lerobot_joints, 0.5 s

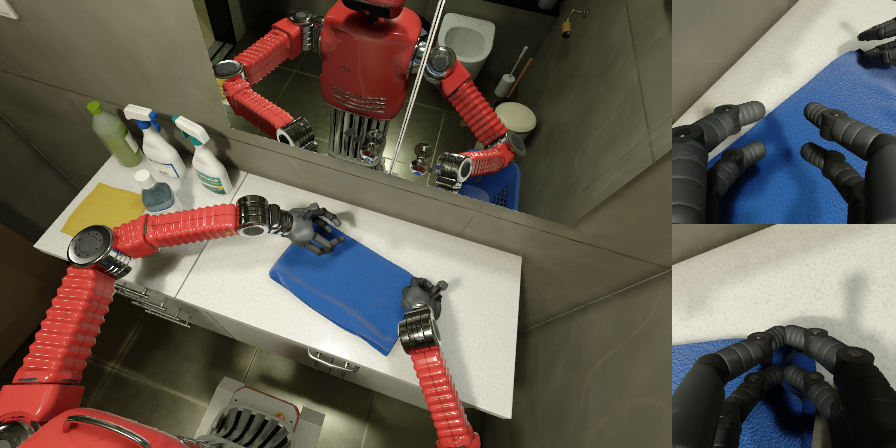R joints 52 58 -31 114 -138 80 -34, 633 -372 40, 72 -7 -69, -26 -95 -17, 0, tips 18 -4 147, 18 6 148, -18 6 148, -18 -7 148. L joints 100 20 -82 83 -93 47 -85, 664 -106 127, 39 -69 -61, -87 -50 0, 29, tips 18 22 147, 18 -22 146, -18 -22 146, -18 22 146. Torso joints 313. Camera 257 -206 922, 48 11 -87, 32 -95 5
{"right_j1.pos": 52.0, "right_j2.pos": 57.6, "right_j3.pos": -31.4, "right_j4.pos": 114.4, "right_j5.pos": -137.6, "right_j6.pos": 80.2, "right_j7.pos": -33.7, "right_grip.pos": 0, "right_thumb_x.pos": 18.5, "right_thumb_y.pos": -3.5, "right_thumb_z.pos": 146.7, "right_index_x.pos": 18.4, "right_index_y.pos": 5.7, "right_index_z.pos": 147.8, "right_middle_x.pos": -18.4, "right_middle_y.pos": 5.8, "right_middle_z.pos": 147.6, "right_ring_x.pos": -18.4, "right_ring_y.pos": -6.7, "right_ring_z.pos": 148.0, "left_j1.pos": 100.1, "left_j2.pos": 19.6, "left_j3.pos": -82.1, "left_j4.pos": 83.4, "left_j5.pos": -93.3, "left_j6.pos": 46.5, "left_j7.pos": -84.8, "left_grip.pos": 23, "left_thumb_x.pos": 18.5, "left_thumb_y.pos": 22.5, "left_thumb_z.pos": 146.7, "left_index_x.pos": 18.4, "left_index_y.pos": -22.4, "left_index_z.pos": 146.4, "left_middle_x.pos": -18.4, "left_middle_y.pos": -22.3, "left_middle_z.pos": 146.3, "left_ring_x.pos": -18.4, "left_ring_y.pos": 22.3, "left_ring_z.pos": 146.2, "t1.pos": 313.3}

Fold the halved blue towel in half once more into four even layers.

{"right_j1.pos": 54.4, "right_j2.pos": 56.5, "right_j3.pos": -34.2, "right_j4.pos": 114.4, "right_j5.pos": -140.5, "right_j6.pos": 84.2, "right_j7.pos": -35.6, "right_grip.pos": 0, "right_thumb_x.pos": 18.5, "right_thumb_y.pos": 4.5, "right_thumb_z.pos": 141.7, "right_index_x.pos": 18.4, "right_index_y.pos": -9.3, "right_index_z.pos": 139.8, "right_middle_x.pos": -18.4, "right_middle_y.pos": -9.3, "right_middle_z.pos": 139.5, "right_ring_x.pos": -18.4, "right_ring_y.pos": 9.3, "right_ring_z.pos": 140.0, "left_j1.pos": 100.1, "left_j2.pos": 19.6, "left_j3.pos": -82.1, "left_j4.pos": 83.4, "left_j5.pos": -93.4, "left_j6.pos": 46.5, "left_j7.pos": -84.8, "left_grip.pos": 23, "left_thumb_x.pos": 18.5, "left_thumb_y.pos": 22.7, "left_thumb_z.pos": 146.8, "left_index_x.pos": 18.4, "left_index_y.pos": -22.7, "left_index_z.pos": 146.5, "left_middle_x.pos": -18.4, "left_middle_y.pos": -22.7, "left_middle_z.pos": 146.4, "left_ring_x.pos": -18.4, "left_ring_y.pos": 22.7, "left_ring_z.pos": 146.2, "t1.pos": 313.3}
